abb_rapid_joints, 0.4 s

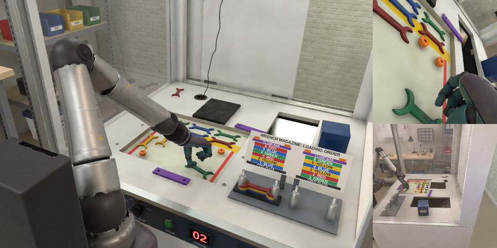R joints -50 36 -53 119 -11 7 35, 516 -34 8, -5 -26 -96, 95 -31 4, 12, tips 17 28 106, 17 66 108, 6 43 74, -10 40 66, -21 39 60. Torso joints 605. Base. Camera -337 -417 693, 78 40 -49, 46 -89 1
MoveAbsJ [-49.8,36.0,-52.6,118.8,-11.3,6.7,35.1], vmax, fine, tool0;
g_MoveTo 11.9;
Set_thumb [17.0,27.8,106.2];
Set_index [17.4,66.1,108.0];
Set_middle [6.1,43.3,73.9];
Set_ring [-9.9,40.4,65.8];
Set_little [-21.3,38.8,59.6];
Set_torso [605.2];
Set_base [0.0,0.0,0.0];

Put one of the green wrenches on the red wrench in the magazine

MoveAbsJ [-48.6,39.2,-51.0,119.2,-10.2,3.7,36.1], vmax, fine, tool0;
Set_thumb [17.0,27.0,106.3];
Set_index [17.4,66.7,108.0];
Set_middle [6.3,43.3,74.0];
Set_ring [-9.9,40.6,65.8];
Set_little [-20.6,38.8,59.0];
Set_base [0.1,0.0,0.0];
